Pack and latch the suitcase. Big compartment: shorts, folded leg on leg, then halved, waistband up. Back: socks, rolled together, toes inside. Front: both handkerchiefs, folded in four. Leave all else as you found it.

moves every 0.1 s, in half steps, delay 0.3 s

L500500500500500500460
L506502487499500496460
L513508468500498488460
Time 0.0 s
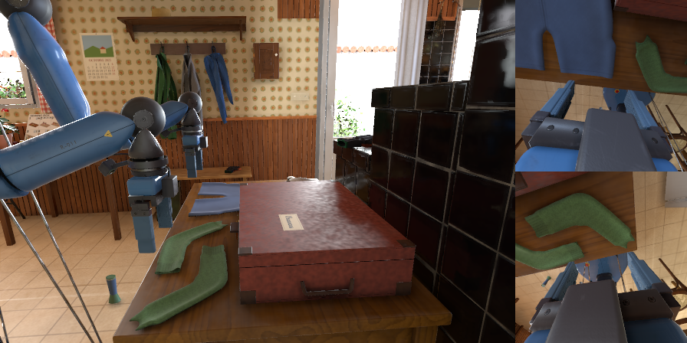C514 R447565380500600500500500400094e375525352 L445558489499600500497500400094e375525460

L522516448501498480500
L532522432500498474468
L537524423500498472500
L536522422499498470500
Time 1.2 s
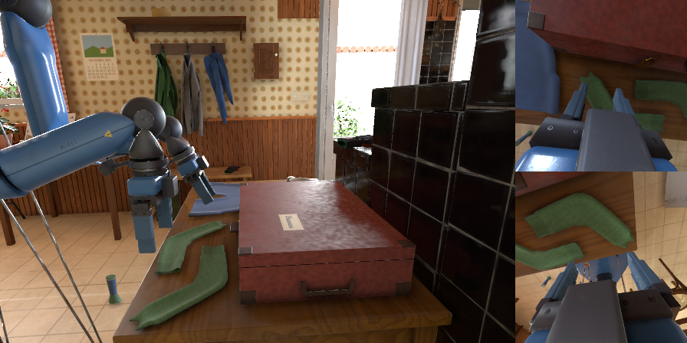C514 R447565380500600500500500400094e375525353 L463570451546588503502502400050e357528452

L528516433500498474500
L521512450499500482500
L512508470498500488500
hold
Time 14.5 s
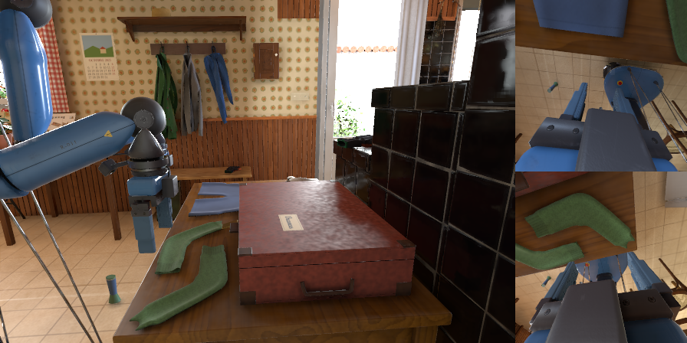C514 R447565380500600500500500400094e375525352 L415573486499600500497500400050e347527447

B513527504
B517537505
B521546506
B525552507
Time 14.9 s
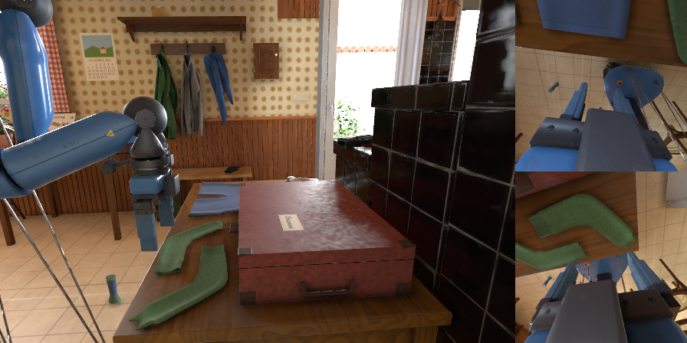C514 R448565382500600501500501400094e377525356 L416572489499600501498501400050e348527450

B526555508
B527556508
B526555508
B525553507
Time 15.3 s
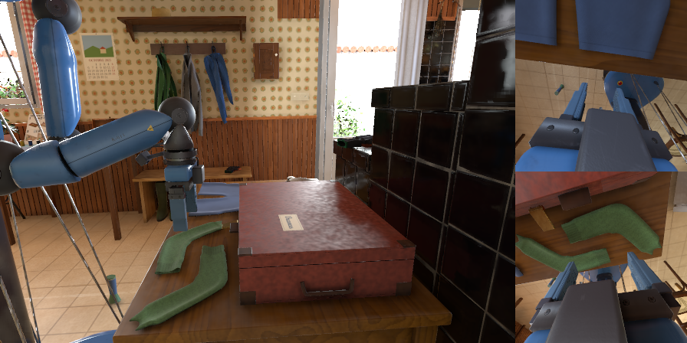C514 R458565405500600500502500400094e387525376 L424573510499600500499500400050e356527470

B522548507
B519540506
B515531504
B510520502
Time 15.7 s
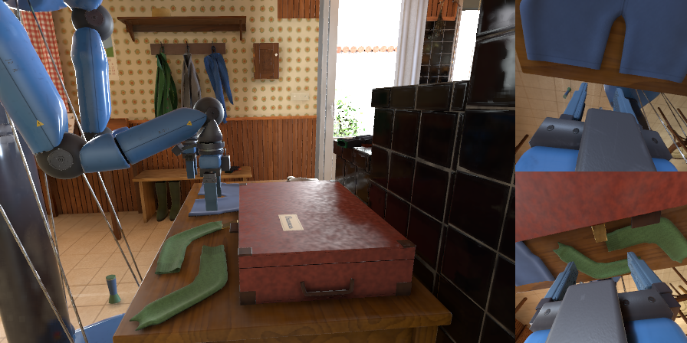C514 R470565432500600500504500400094e399525401 L433573537499600500502500400050e366527494

B504509501
hold
hold
hold
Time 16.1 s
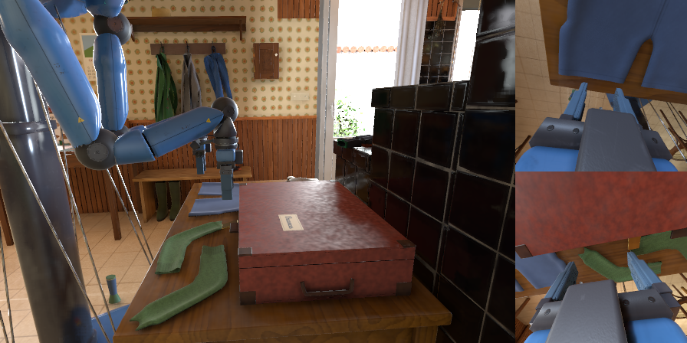C514 R477565449500600500506500400094e406525416 L438573553499600499503499400050e372527509

hold
hold
R499502492501500492481
R494502477502500484500
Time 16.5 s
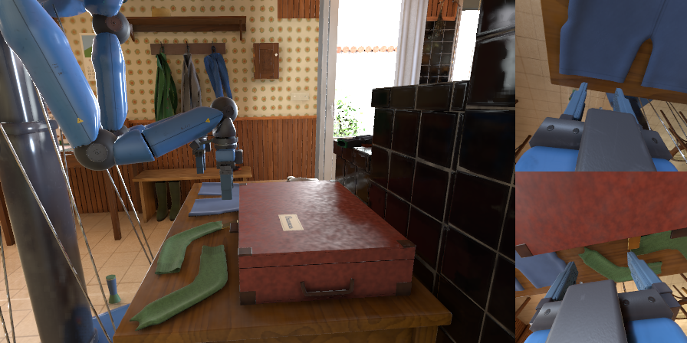C514 R476565448500600500506500400094e406525416 L438573552499600500503500400050e372527509

R490502463500500476500
R491502457500500472500
R491502457501500469500
R494502458501500469500
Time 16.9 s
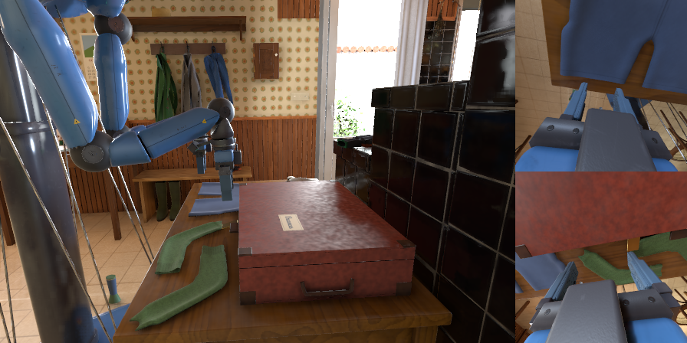C514 R476565446506600501506500400094e402526415 L438573553499600500503500400050e372527510

R494502458499500470500
R492502459499500468500
R490502459501500467500
R490502459501500469500
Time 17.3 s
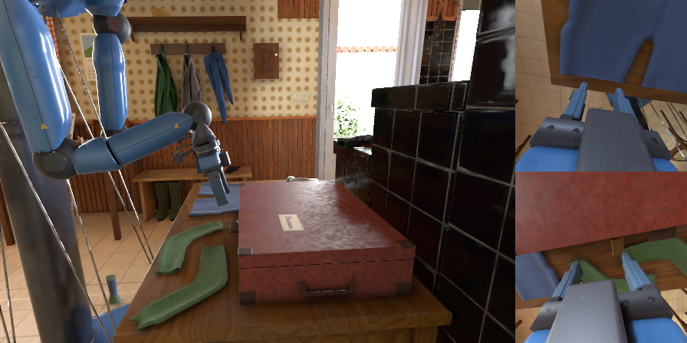C514 R475565437528596502506500400075e386528407 L438573552499600500503500400050e372527509

R494502458501500469500
R498502462501500467500
R501506465499500468500
R501508467499500470500
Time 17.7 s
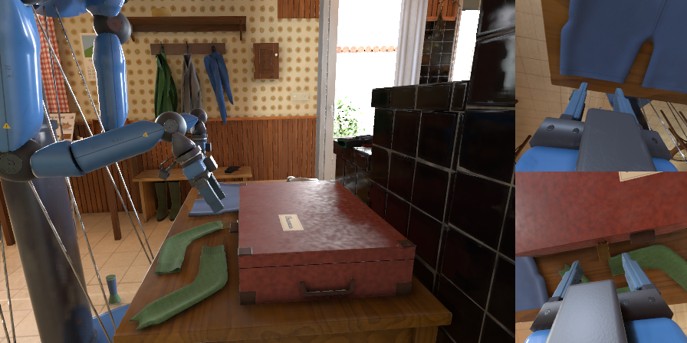C514 R473566428550587503506500400075e369526401 L438573552499600500503500400050e372527510

R503510467501500469500
R503508469501500467500
R503506469501500467500
R503506469501500469500
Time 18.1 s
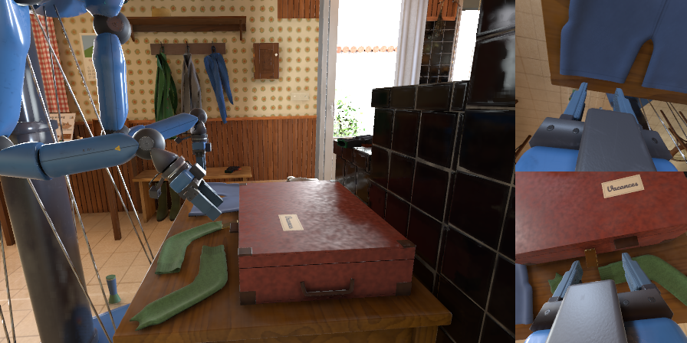C514 R473567420568573503506499400075e355523399 L438573553499600500503500400050e372527509

R503506469501500469500
R504506471501500469500
R501504478502500475500
R501502482500500484500
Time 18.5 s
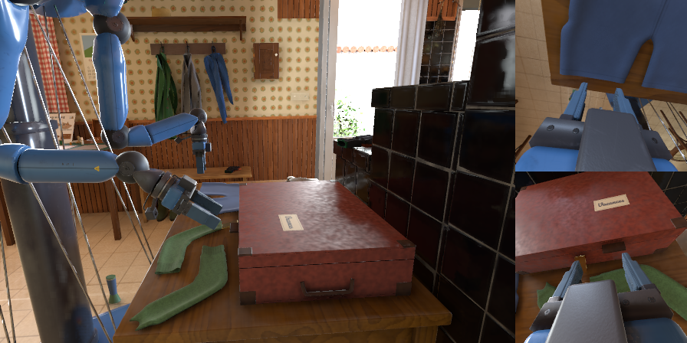C514 R474569413584555505506499400075e347520403 L438573553499600500503500400050e372527509

R500502486499502492500
R501500494499500496500
hold
R500498500500500500500
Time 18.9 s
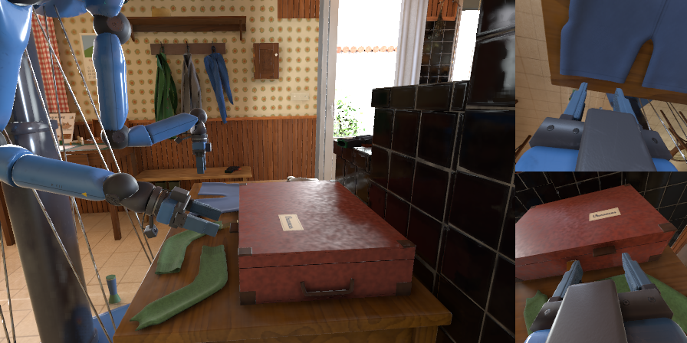C514 R474570408592539505506499400075e345519408 L438573553499600500503500400050e372527509

hold
hold
R518508501
R537514502
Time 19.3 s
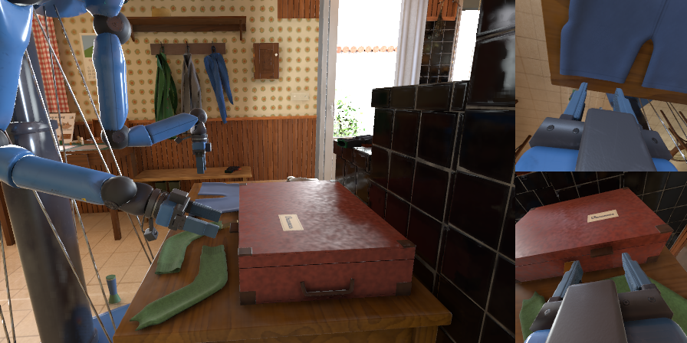C514 R474570407593537505505499400075e345519409 L438573553499600500503500400050e372527509

R543516502
R539516502
R525510502
hold
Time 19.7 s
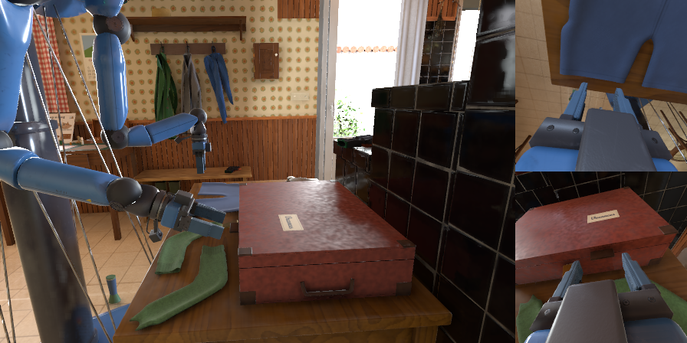C514 R478571407593537505505499400075e349521408 L438573553499600500503500400050e372527509

hold
hold
hold
hold
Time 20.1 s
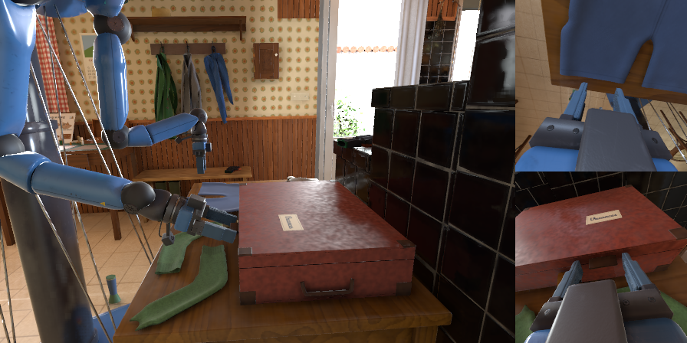C514 R484574408593537505505499400075e354523407 L438573553499600500503500400050e372527509

R500500500500500500460
R500500500500500500460
R500500500500500500460
hold
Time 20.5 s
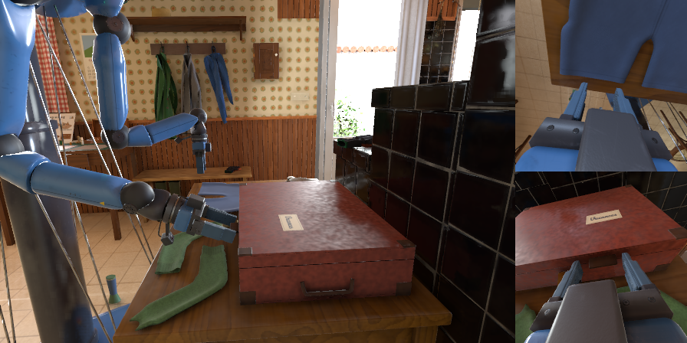C514 R484573408593538505505499400075e354523407 L438573553499600500503500400050e372527509

R500498500500500500460
R500498500500500500460
R500500500500500500490
R500500500500500500490
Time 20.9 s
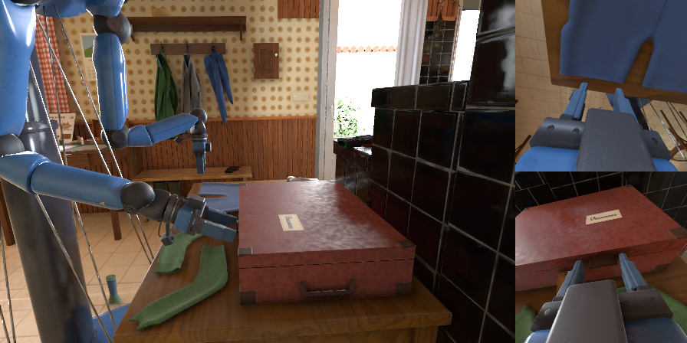C514 R484574408593538505505499400058e354523407 L438573553499600500503500400050e372527509

R500500500500500500490
hold
hold
hold
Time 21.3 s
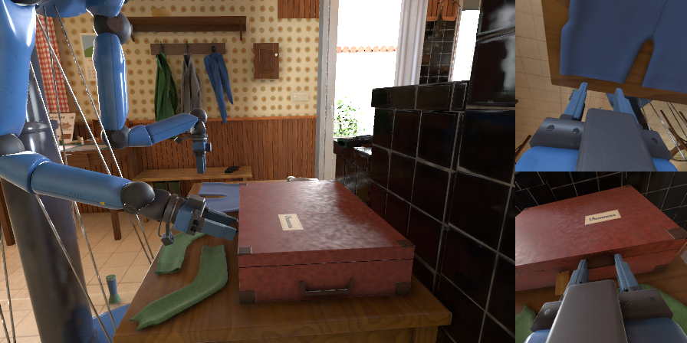C514 R484573407593538504505499400050e354523407 L438573553499600500503500400050e372527510

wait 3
R500496500
R500492500
R500488500
R500486500
R500486500
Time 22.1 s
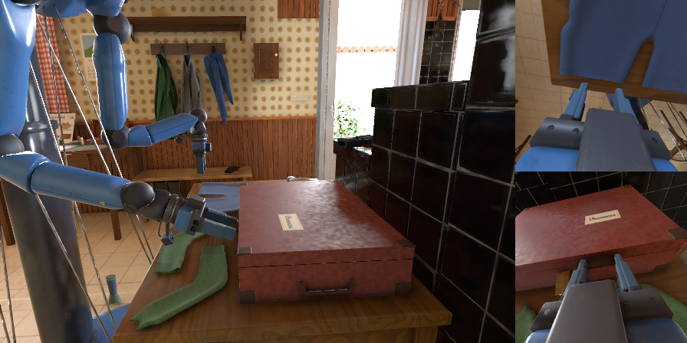C514 R484573407593538504505499400050e354523407 L438573553499600500503500400050e372527509

R500484500
R500484502
R500486502
R502486500
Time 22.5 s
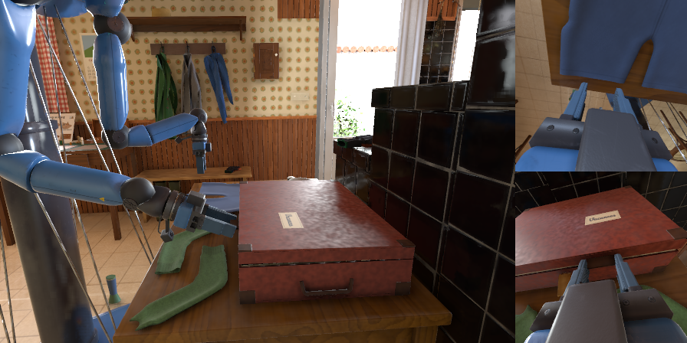C514 R484571407592539504505499400050e354522407 L438573553499600500503500400050e372527510

R502484500500500500500
R502484500
R502486500
R502486502
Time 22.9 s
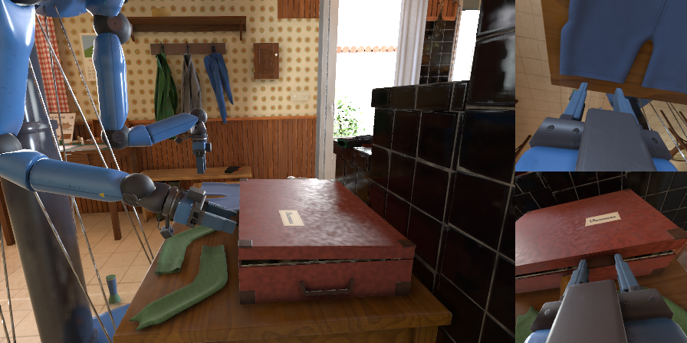C514 R484569407592539504505499400050e353522407 L438573552499600500503500400050e372527509

R502486502
R502488502
R502488502
hold
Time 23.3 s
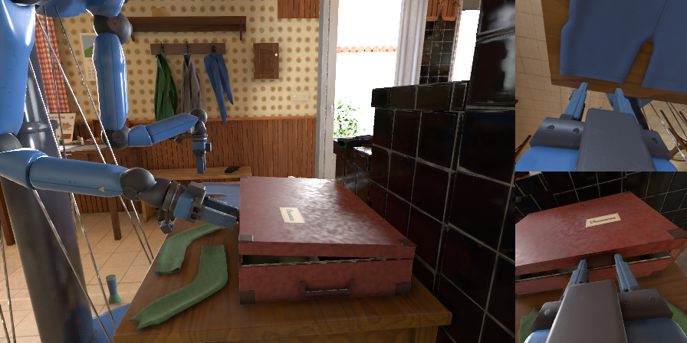C514 R484566407592539504505499400050e353522407 L438573553499600500503500400050e372527509

hold
hold
R504474501500500500500
R510450502
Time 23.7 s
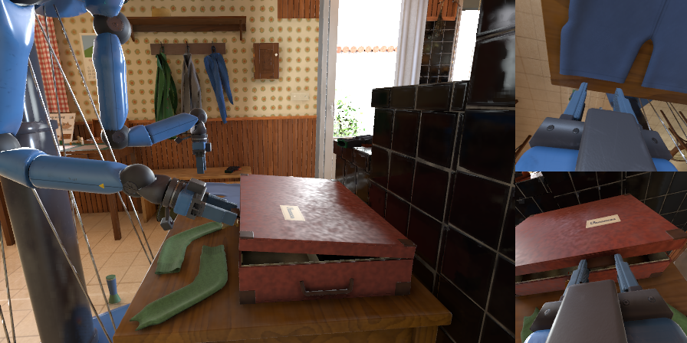C514 R485564407592539504505499400050e353522407 L438573552499600500503500400050e372527509

R514436502498498502500
R519432503
R523428503500500500500
R525430504500498500500
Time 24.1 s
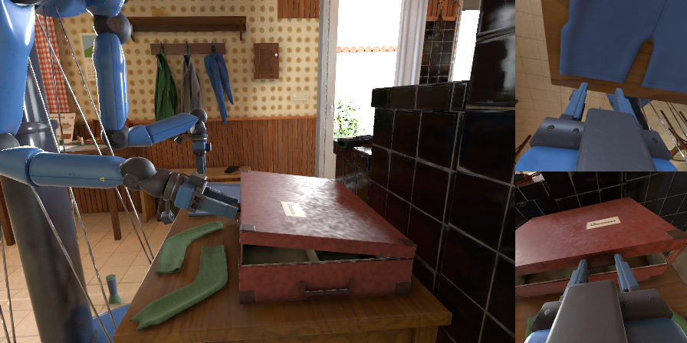C514 R485559407592540504505499400050e352522407 L438573552499600500503500400050e372527509

R529432504500498502500
R531434503500500502500
R533436503498500502500
R537436502498498502500
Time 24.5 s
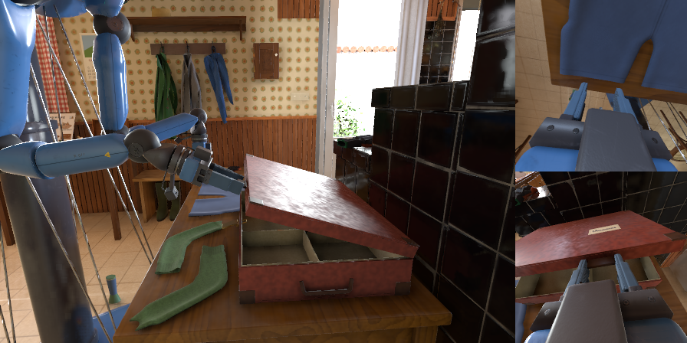C514 R490544408591542504505499400050e356523407 L438573552499600500503500400050e372527509

R539438502
R541440502498498502500
R541446502
R539450502
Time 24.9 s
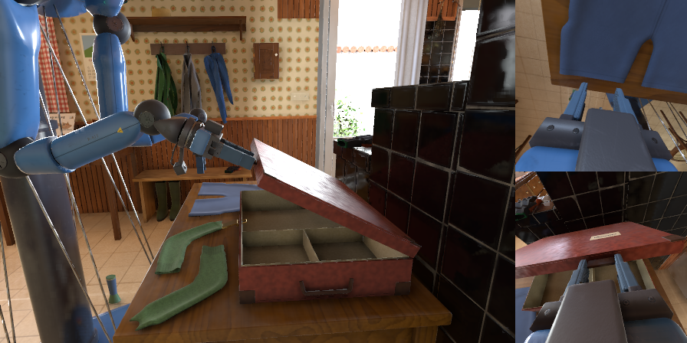C514 R497531408590544504505499400050e366526407 L438573552499600500503500400050e372527509

R535458503500498500500
R529466504500500502500
R517480503500498500500
R507492503500498498500
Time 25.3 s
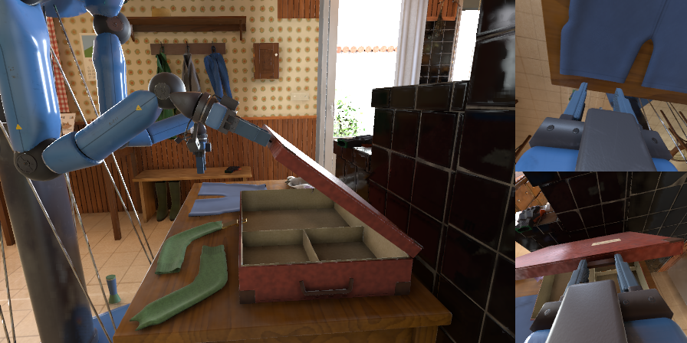C514 R505519408589546504505499400050e381528407 L438573553499600500503500400050e372527509

hold
hold
R516482502
R537464502500498500500
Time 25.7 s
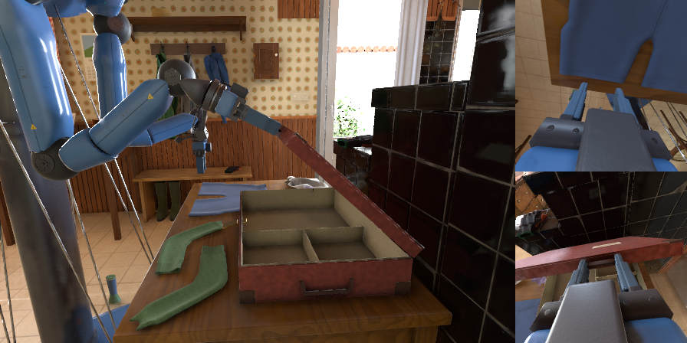C514 R509514409588547504505499400050e388528407 L438573552499600500503500400050e372527509

R553452504498498502500
R561448505
R569450503500498502500
R572452505
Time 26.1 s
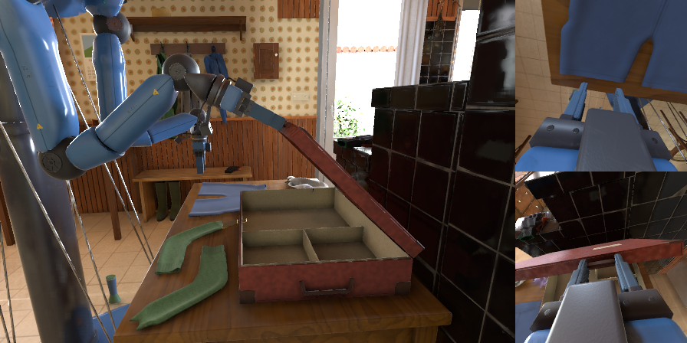C514 R513511409588547504505499400050e395527407 L438573552499600500503500400050e372527509

R574458505498498502500
R576460505500498502500
R578464504500500502500
R577468502
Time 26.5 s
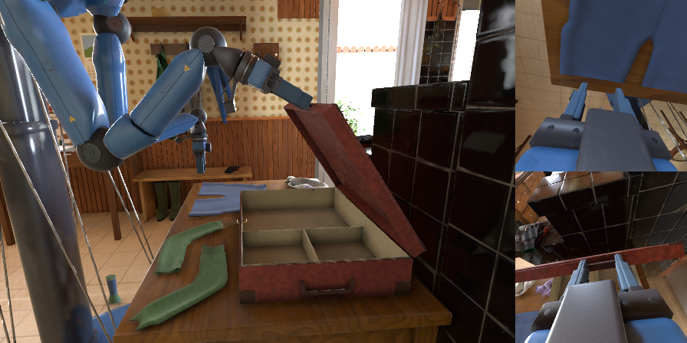C514 R528500410587549504505499400050e415522407 L438573552499600500503500400050e372527509

R579472502500498500500
R581476502500498500500
R583480503500498502500
R582484504
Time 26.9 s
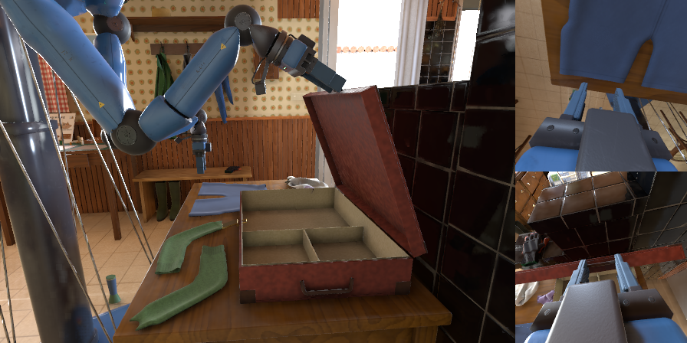C514 R545492410585552504505499400050e434513408 L438573552499600500503500400050e372527509

R571490503500500500500
R559492503
R549494503500500498500
R541496502
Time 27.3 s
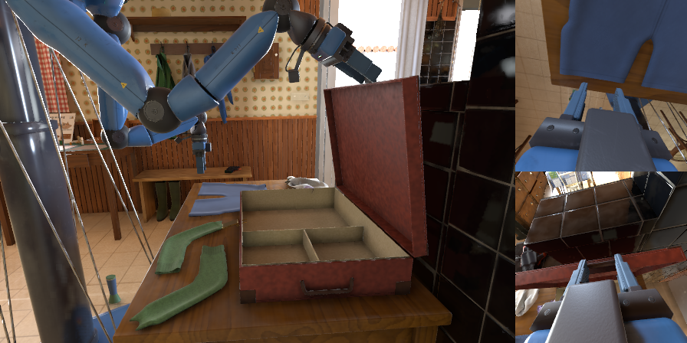C514 R563488411583555504506499400050e448502408 L438573552499600500503500400050e372527509

R522496501
hold
hold
hold
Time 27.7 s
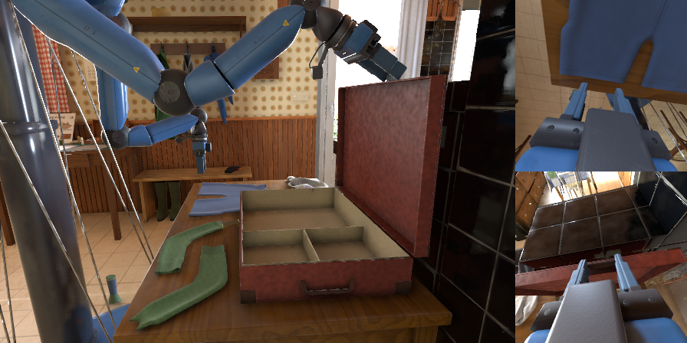C514 R575488412583556504506499400050e456493409 L438573552499600500503500400050e372527509

R500496500
R502496502
R506498501
R510498500
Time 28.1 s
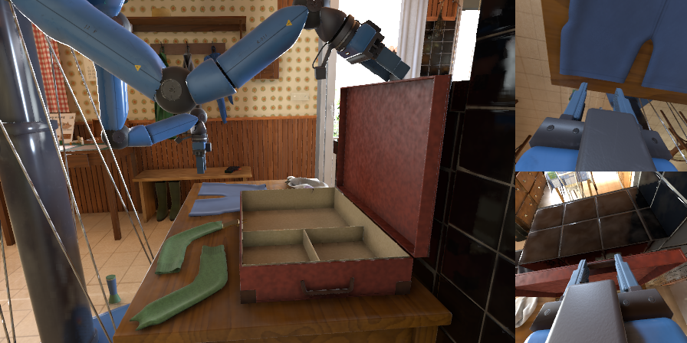C514 R575488412583556504506499400050e456493409 L438573552499600500503500400050e372527509

R510498500499500496500
R510498502499500494500
R510498502
R510498502
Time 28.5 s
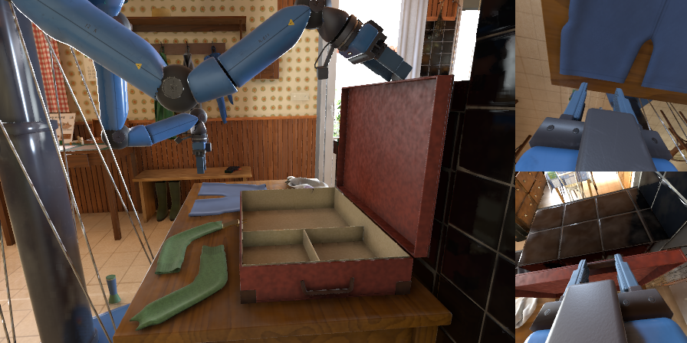C514 R577488412583556504506499400050e457492409 L438573552499600500503500400050e372527509

R510500500499500496500
R510500500
R510500500
R510500500
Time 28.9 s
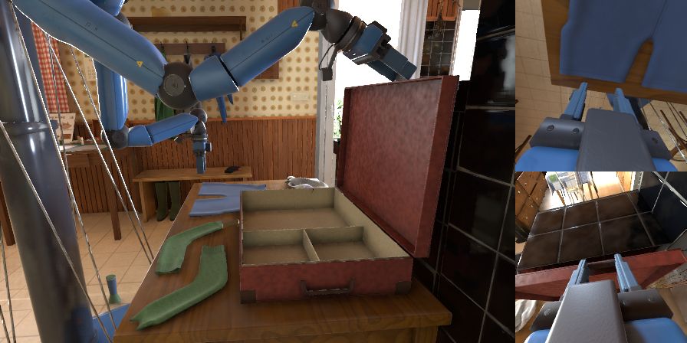C514 R579488412584554504506499400050e458490409 L438573552499600500503500400050e372527509

R512500500499500496500
R512500502
R510500502
R510500502
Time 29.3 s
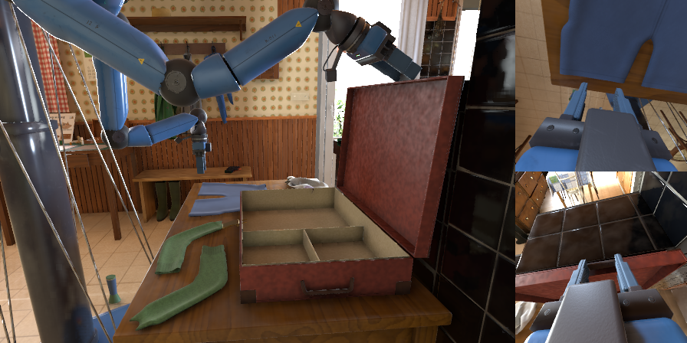C514 R582488412584554504506499400050e459489409 L438573553499600500503500400050e372527509

R498498500
hold
R500498500
hold
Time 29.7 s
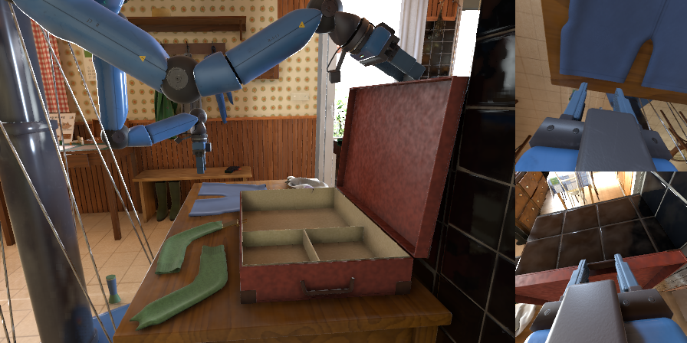C514 R584488412585553504506499400050e460487409 L438573552499600500503500400050e372527509

hold
hold
R500500500500500500525
hold
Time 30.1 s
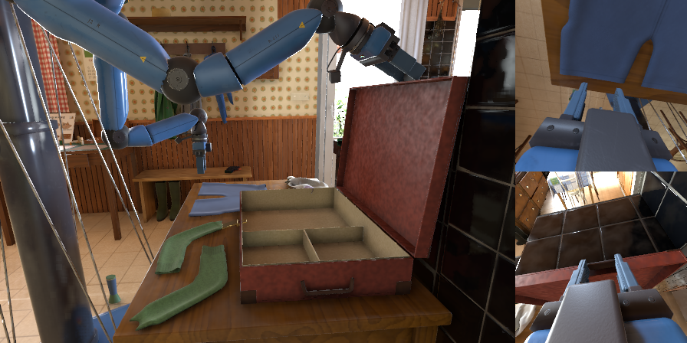C514 R584488412585553504506499400050e460488409 L438573553499600500503500400050e372527509

hold
hold
hold
hold
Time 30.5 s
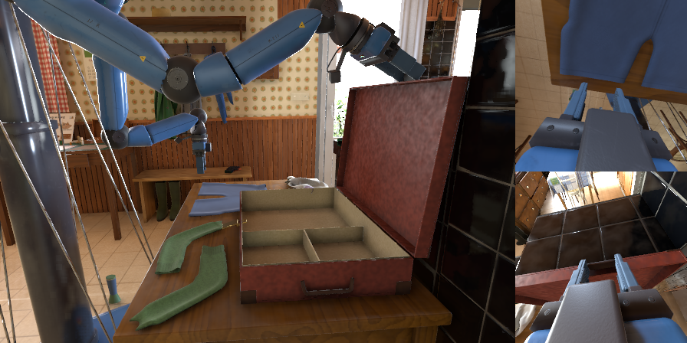C514 R584488412585553504506499400050e460488409 L438573553499600500503500400050e372527509

hold
hold
R480488499
R460478500
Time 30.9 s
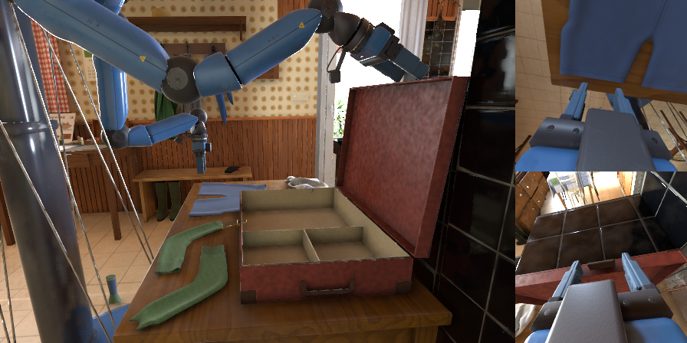C514 R584488412585553504506499400075e460488409 L438573553499600500503500400050e372527509

R446476502500500502500
R436484508499500506500
R436512520498500512500
R440544532499500518500
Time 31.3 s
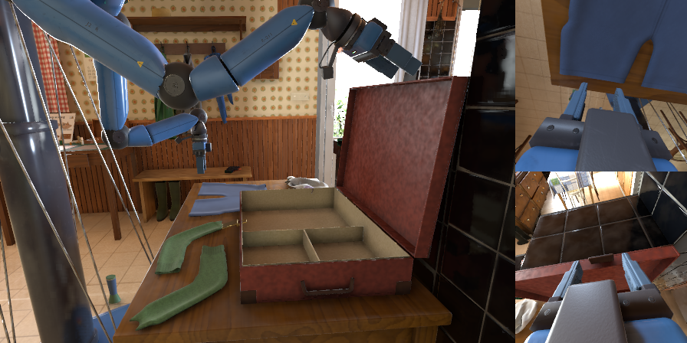C514 R578485412585553504506499400075e458491409 L438573553499600500503500400050e372527509

R445558539499500522500
R445560539500500524500
R445562539500500524500
R443560537500500524500
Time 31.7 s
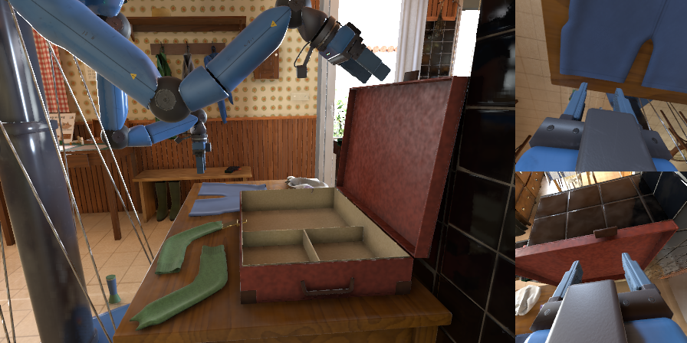C514 R564490417579561504506499400075e452498411 L438573553499600500503500400050e372527509

R443560537500500524500
R445558535499500522500
R445558535499500522500
R443558535500500524500
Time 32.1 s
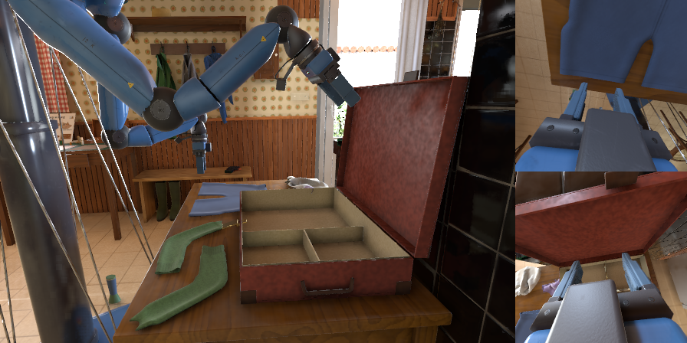C514 R552503425567574503506499400075e447503415 L438573553499600500503500400050e372527510

R443556537500500524500
R443556535499500522500
R441556535497500523500
R439556536500500524500
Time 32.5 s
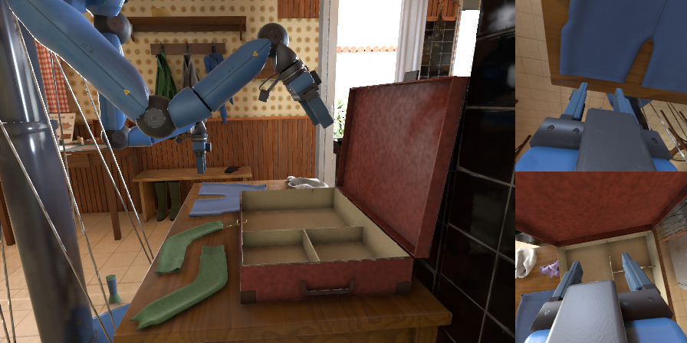C514 R539516433553585503506500400075e441507418 L438573553499600500503500400050e372527509

R441556537500500524500
R441556537499500522500
R441556535499500522500
R442554533499500522500
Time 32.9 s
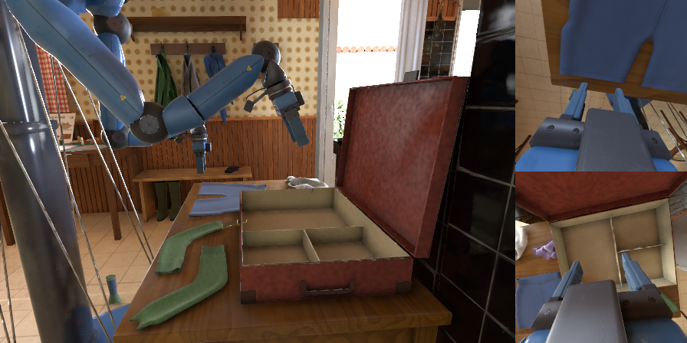C514 R526529441538593502506500400075e436510421 L438573553499600500503500400050e372527509

R456542527499500518500
R471528519500500512500
R483514509501500506500
hold
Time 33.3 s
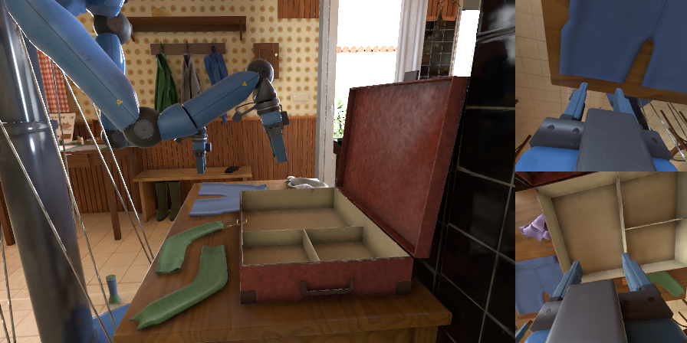C514 R513541448522598501506500400075e431513423 L438573553499600500503500400050e372527509

hold
hold
hold
R499508518500500502461 L503496477500500498486
R496516539 L507494454501500494500
